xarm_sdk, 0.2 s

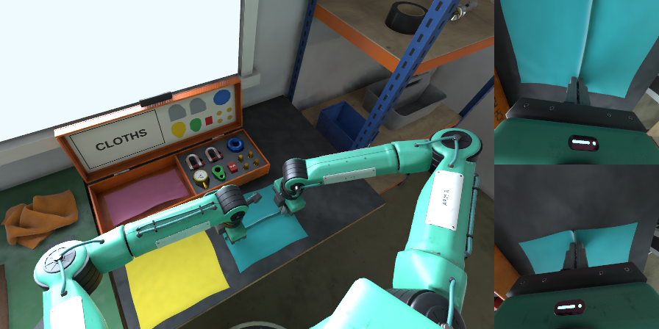R 469 -292 13, 0 0 -100, -100 -1 0, 2. L 468 -93 14, 0 0 -100, -100 -1 0, 2. Base. Camera 167 63 842, 51 -32 -80, -47 -88 6
right.set_servo_cartesian([468.9, -292.1, 13.5, -179.9, 0.2, -89.6])
right.set_gripper_position(16)
left.set_servo_cartesian([468.2, -93.1, 13.5, -179.9, 0.0, -89.6])
left.set_gripper_position(17)
base.move(0.0, 0.0, 0.0)

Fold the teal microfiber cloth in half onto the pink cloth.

right.set_servo_cartesian([469.2, -292.5, 24.2, -180.0, 0.2, -89.6])
right.set_gripper_position(12)
left.set_servo_cartesian([467.8, -92.9, 23.4, -180.1, 0.0, -89.6])
left.set_gripper_position(13)
